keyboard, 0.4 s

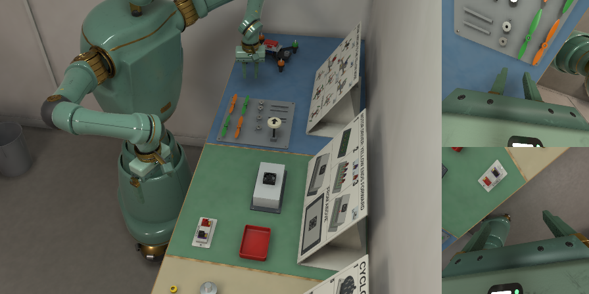R -224 939 856, 0 100 0, -60 0 -80, 110. L 71 1036 1524, 0 100 1, -100 0 5, 33. Base. Camera 2006, -3 68 73, 100 4 0

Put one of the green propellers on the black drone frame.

L> a20 f31 s57 e8
